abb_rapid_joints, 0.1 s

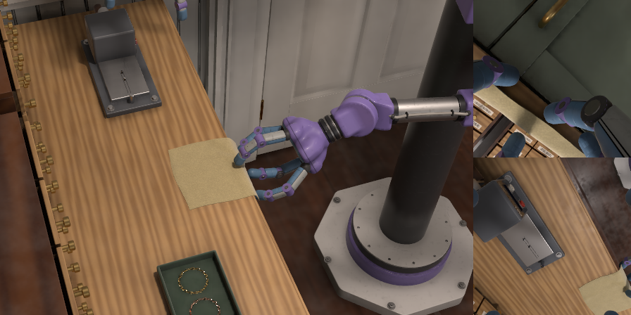R joints 75 -21 36 115 147 22, 745 -1 1111, 0 0 -100, -47 88 0, 195, tips 0 -110 179, 109 0 179, 0 109 179, -109 0 179. L joints -23 -3 115 -18 -34 35, 556 302 826, 88 22 -43, -42 -10 -90, 42, tips 0 2 173, 60 0 179, 0 -60 179, -60 0 179. Camera 756 1380 2172, -10 -64 -76, -99 10 4
T_ROB_R: MoveAbsJ [75.0,-21.2,36.1,115.2,146.5,21.6], vmax, fine, tool0;
T_ROB_R: g_MoveTo 195.4;
T_ROB_R: Set_thumb [0.0,-109.6,178.9];
T_ROB_R: Set_index [109.4,0.0,179.0];
T_ROB_R: Set_middle [0.0,109.4,179.0];
T_ROB_R: Set_ring [-109.4,0.0,179.0];
T_ROB_L: MoveAbsJ [-23.3,-3.2,114.8,-17.6,-34.1,34.6], vmax, fine, tool0;
T_ROB_L: g_MoveTo 41.8;
T_ROB_L: Set_thumb [0.0,1.5,172.7];
T_ROB_L: Set_index [60.0,0.0,178.7];
T_ROB_L: Set_middle [0.0,-59.9,178.8];
T_ROB_L: Set_ring [-59.5,0.0,178.7];

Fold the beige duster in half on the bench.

T_ROB_L: MoveAbsJ [-22.3,-3.0,115.6,-15.9,-35.9,33.9], vmax, fine, tool0;
T_ROB_L: g_MoveTo 41.3;
T_ROB_L: Set_index [60.6,0.0,179.2];
T_ROB_L: Set_middle [0.0,-60.6,179.2];
T_ROB_L: Set_ring [-60.6,0.0,179.2];
